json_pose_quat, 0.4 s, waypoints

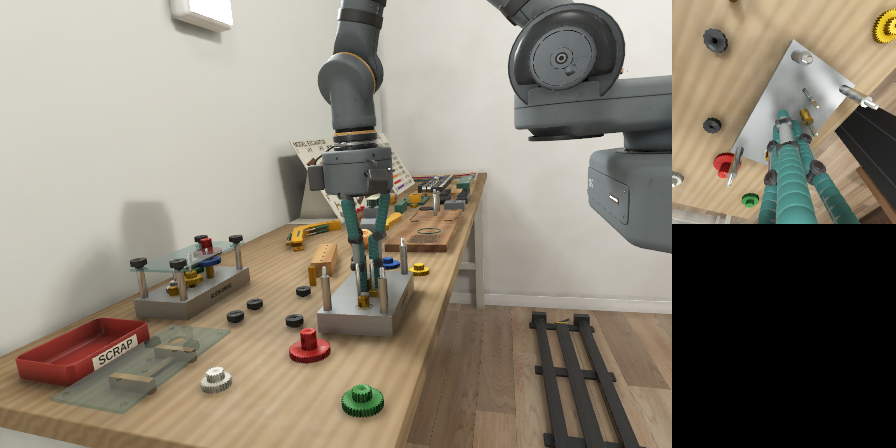R 464 19 846, 0 0 -100, -24 -97 0, 11. Base. Camera 268 638 1062, 35 -92 -19, -94 -34 -8
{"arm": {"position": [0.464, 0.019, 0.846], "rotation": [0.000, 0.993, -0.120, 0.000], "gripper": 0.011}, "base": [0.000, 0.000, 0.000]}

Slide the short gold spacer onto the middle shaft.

{"arm": {"position": [0.464, 0.019, 0.845], "rotation": [0.000, 0.993, -0.120, -0.001], "gripper": 0.026}}
